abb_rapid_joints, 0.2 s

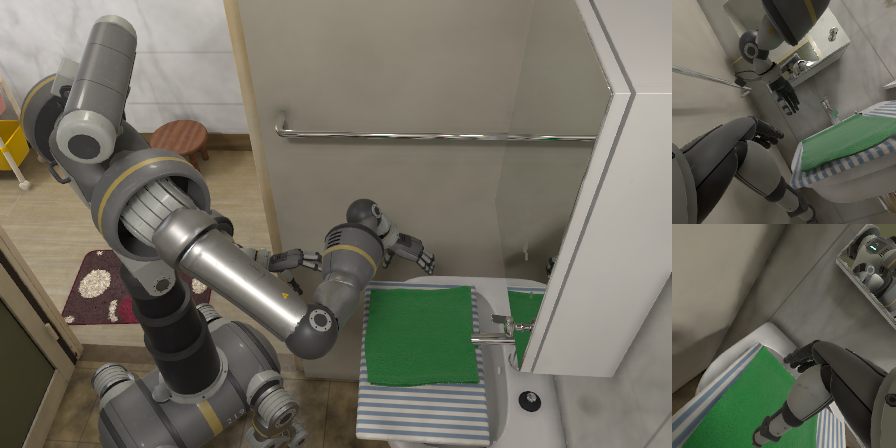R joints 25 61 -39 110 -154 81 -100, 493 -372 1014, 0 0 -100, 76 -66 0, 81, tips 12 -10 103, 18 87 105, 3 90 106, -11 90 102, -24 88 86. L joints 25 11 -91 97 126 47 -82, 331 -220 950, 41 -56 -72, -66 37 -66, 81, tips 12 11 103, 18 -89 104, 3 -89 105, -11 -90 102, -23 -86 87. Torso joints 379. Camera -150 -969 2064, 42 55 -72, 76 -64 -5
T_ROB_R: MoveAbsJ [25.3,60.9,-39.4,109.6,-154.4,81.4,-100.2], vmax, fine, tool0;
T_ROB_R: g_MoveTo 80.6;
T_ROB_R: Set_thumb [12.3,-10.3,103.1];
T_ROB_R: Set_index [17.8,87.3,104.9];
T_ROB_R: Set_middle [3.1,89.7,105.5];
T_ROB_R: Set_ring [-10.5,89.6,102.3];
T_ROB_R: Set_little [-23.7,87.8,85.8];
T_ROB_L: MoveAbsJ [24.6,10.8,-90.9,97.3,125.7,46.8,-82.3], vmax, fine, tool0;
T_ROB_L: g_MoveTo 80.6;
T_ROB_L: Set_thumb [12.2,10.6,103.1];
T_ROB_L: Set_index [17.8,-88.7,104.4];
T_ROB_L: Set_middle [3.0,-89.4,105.5];
T_ROB_L: Set_ring [-10.7,-89.7,102.1];
T_ROB_L: Set_little [-22.9,-86.2,86.6];
Set_torso [379.2];

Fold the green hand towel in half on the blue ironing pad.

Stop;
